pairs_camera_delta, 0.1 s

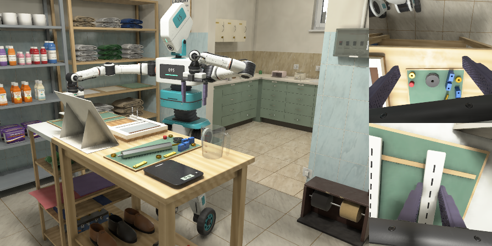R -724 -41 2077, -2 97 26, -66 19 -73, 32. L 54 -122 1796, -1 96 27, 82 16 -55, 128. Base. Camera 572, 1 -96 -26

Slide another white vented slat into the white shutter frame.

R: position x=+20 y=-35 z=+16 rotation rx=+0.2 ry=-7.2 rz=-2.6 grip=-10 | L: position x=+0 y=+0 z=+0
